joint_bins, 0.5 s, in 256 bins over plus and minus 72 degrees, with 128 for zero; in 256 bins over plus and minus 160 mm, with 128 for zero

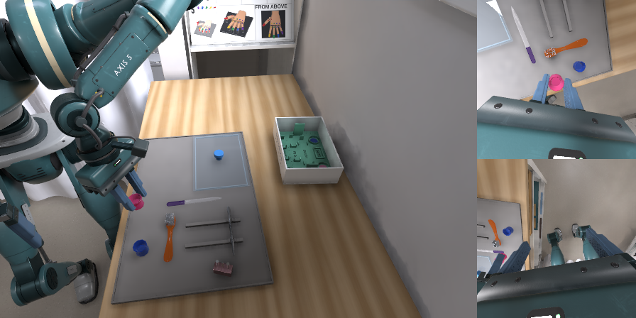R joints 88 5 -78 89 -92 102 -96, 413 53 177, 0 0 -100, 0 -100 0, 110. L joints -45 126 33 138 81 -66 116, 344 265 105, 19 15 -97, 64 -77 0, 28. Torso joints 354. Base. Camera 737 307 565, -62 33 -72, 46 89 1

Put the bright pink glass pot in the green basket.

128 128 128 128 128 128 128 255 151 94 105 117 123 116 95 52 128 128 128 128
